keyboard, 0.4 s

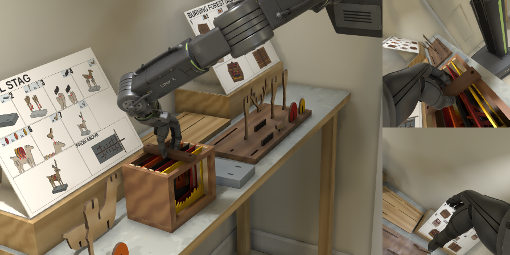R 109 244 1819, 0 100 0, -82 0 57, 81, tips 13 -10 103, 18 89 104, 3 89 105, -11 90 102, -24 88 86. L -84 606 1347, 1 100 0, -55 1 -84, 19, tips 12 -22 104, 21 -53 106, 5 -54 105, -8 -36 47, -18 -35 43. Base. Camera 763, -2 38 93, 100 5 0

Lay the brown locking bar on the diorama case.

L> z6 thumb 0 13 3 index 1 -10 2 middle 0 -8 2
